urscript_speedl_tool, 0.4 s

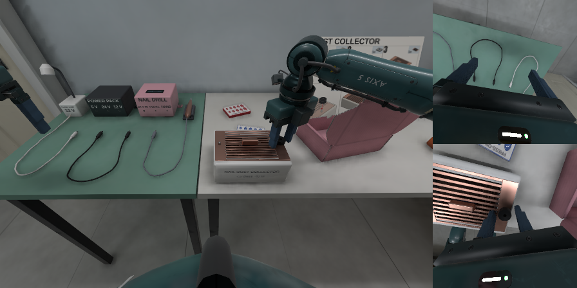R 173 306 355, 1 100 1, 90 -1 43, 41. L -433 223 302, 0 100 0, -100 0 0, 110. Base. Head 0 42. Camera 399, 0 67 74, 100 0 0

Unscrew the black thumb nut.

speedl(in_tool([0.000, 0.000, 0.000, 0.00, 0.00, -0.01]), a=5) # right
rq_move(173) # right
speedl(in_tool([0.000, 0.000, 0.000, 0.00, 0.00, 0.00]), a=5) # left
rq_move(0) # left
set_base([0.000, 0.000, 0.000])
set_head([0.00, 0.00])
